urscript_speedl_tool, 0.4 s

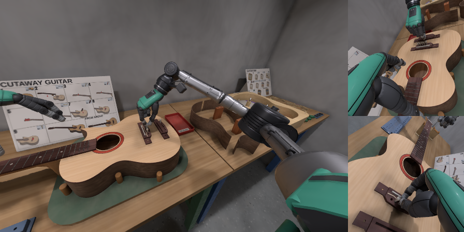R -85 286 388, 0 100 0, -89 0 -45, 0, tips 16 45 123, 16 57 124, 7 44 65, -10 43 57, -22 41 52. L -327 203 214, 27 96 7, -50 20 -84, 96, tips 15 12 123, 21 -106 124, 4 -106 125, -13 -107 122, -28 -104 102. Base. Camera 1304, 3 53 84, 100 -6 0

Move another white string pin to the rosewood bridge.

speedl(in_tool([0.006, 0.018, 0.006, 0.00, 0.00, 0.00]), a=5) # right
rq_move(255) # right
set_thumb([-0.001, -0.012, 0.006]) # right
set_index([-0.001, 0.005, 0.006]) # right
set_middle([0.000, -0.003, 0.023]) # right
set_ring([0.000, -0.005, 0.023]) # right
set_little([0.002, -0.005, 0.020]) # right
speedl(in_tool([0.000, 0.000, 0.000, 0.00, 0.00, 0.00]), a=5) # left
rq_move(0) # left
set_thumb([0.000, 0.000, 0.000]) # left
set_index([0.000, 0.000, 0.000]) # left
set_middle([0.000, 0.000, 0.000]) # left
set_ring([0.000, 0.000, 0.000]) # left
set_little([0.000, 0.000, 0.000]) # left
set_base([0.000, 0.000, 0.000])
